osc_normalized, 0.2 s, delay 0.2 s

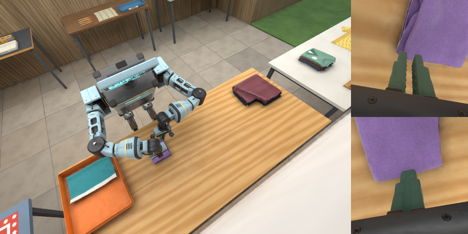R 540 -43 883, -15 10 -98, 0 100 10, 0. L 436 24 864, 2 -21 -98, 0 -98 21, 10. Base. Camera 969 -97 1874, -52 24 -82, 52 85 -8

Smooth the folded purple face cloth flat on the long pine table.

[0.000, 0.000, 0.000, 0.000, 0.000, 0.000, 1.00, -0.013, -0.039, -0.022, 0.115, 0.013, -0.005, 0.88, 0.000, 0.000, 0.000]
